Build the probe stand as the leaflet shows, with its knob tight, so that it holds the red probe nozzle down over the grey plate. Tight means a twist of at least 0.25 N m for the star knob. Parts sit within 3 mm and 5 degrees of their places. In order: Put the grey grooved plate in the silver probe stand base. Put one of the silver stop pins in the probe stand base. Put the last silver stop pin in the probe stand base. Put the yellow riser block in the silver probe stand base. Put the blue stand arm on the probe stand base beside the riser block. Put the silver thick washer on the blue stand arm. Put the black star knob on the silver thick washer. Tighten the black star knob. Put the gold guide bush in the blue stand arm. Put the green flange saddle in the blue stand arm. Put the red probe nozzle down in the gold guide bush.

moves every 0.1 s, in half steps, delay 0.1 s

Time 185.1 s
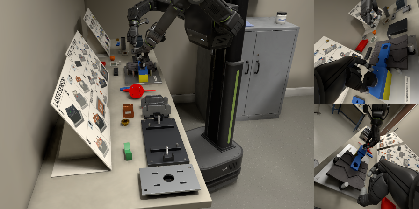C528 R466626678499600501492501400020t513517590i514562592m505537562r492534556l482533550e496577769 L479633622500600501584500446015t493480604i531442605m505462559r492467554l482467548e541534580

Lt514508500i487492500
Lt519508500i482493500
Lt516504499i485497499
Lt509497499i492504499
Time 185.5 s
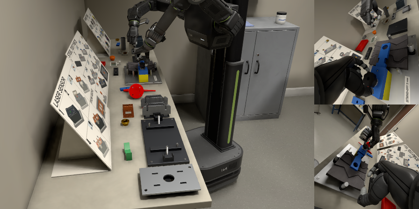C528 R466626678499600501492501400020t513517590i514562592m505537562r492534556l482533550e496577769 L479633622500600501584500446027t509487605i517433606m505462559r492467554l482467548e541535580

Lt503490499i498510499
Lt501487498i501513499
Lt498488498
Lt497489498i503511498
Lt495489498i504512498
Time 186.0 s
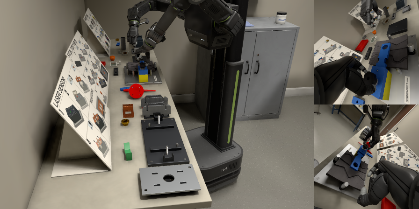C528 R466626678499600501492501400020t513517590i514562592m505537562r492534556l482533550e496577769 L479633622500600501584500446022t514484604i512437605m505462559r492467554l482467548e541535580

Lt494488498i505512498
Lt494487498i506512497
Lt494485498i506513497
Lt495484499i505514498
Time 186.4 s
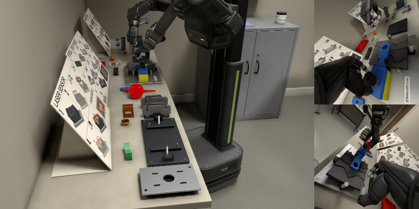C528 R466626678499600501492500400020t513517590i514562592m505537562r492534556l482533550e496577769 L479633622500600501584500446021t508484604i517438605m505462559r492467554l482467548e541535580

Lt496484499i503514498
Lt499484499i501514498
Lt495497500i504502500
Lt495500500i504498500
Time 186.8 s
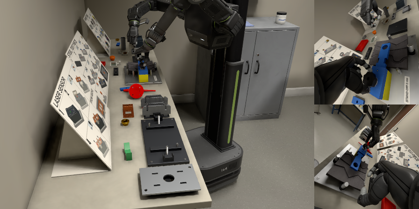C528 R466626678499600501492500400020t513517590i514562592m505537562r492534556l482533550e496577769 L480633622500600501584500446014t497479604i527443605m505462559r492467554l482467548e541535580

Lt497502500i504496500
Lt502505500i499494500
L503500500t511508500i491492500
Lt518508500i483492500
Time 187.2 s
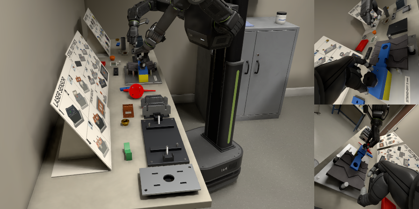C528 R466626678499600501492501400020t513517590i514562592m505537562r492534556l482533550e496577769 L479633622500600501584500446016t494480604i532440605m505462559r492467554l482467548e541535580

Lt518506500i482495500
Lt512500499i489501499
Lt505493499i495508499
Lt501487498i500513498
